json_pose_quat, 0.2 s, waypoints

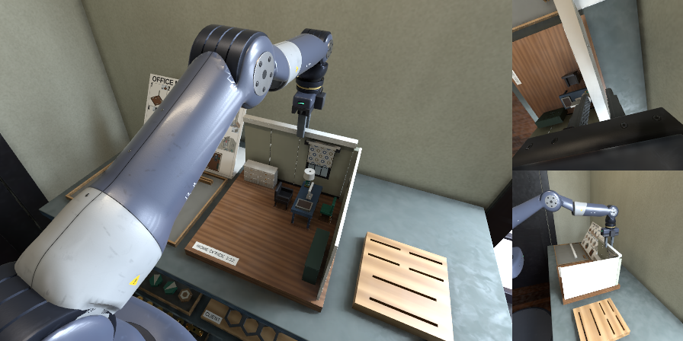R 728 -93 250, 0 0 -100, 100 -4 0, 32. Base. Camera 60 -215 660, 71 28 -65, 38 -93 1
{"arm": {"position": [0.728, -0.093, 0.250], "rotation": [0.002, 0.720, 0.694, 0.000], "gripper": 0.032}, "base": [0.000, 0.000, 0.000]}

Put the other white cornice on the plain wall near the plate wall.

{"arm": {"position": [0.726, -0.092, 0.267]}}
